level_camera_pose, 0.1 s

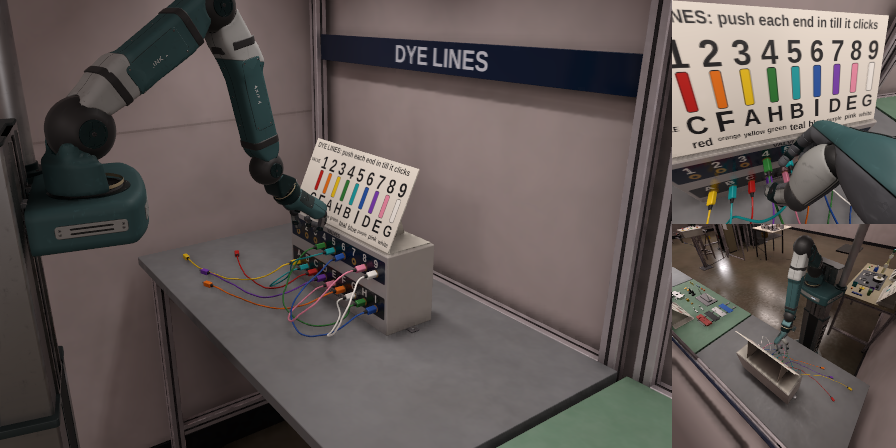R -78 524 1457, -16 81 56, 98 21 -3, 16, tips 15 26 124, 15 69 125, 6 44 74. Base. Camera 737, 0 34 94, 100 1 0
R481631614484581556598521497016t500500500i500500500m500500500 B500500500

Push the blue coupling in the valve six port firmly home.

R483630611490572569592534479015
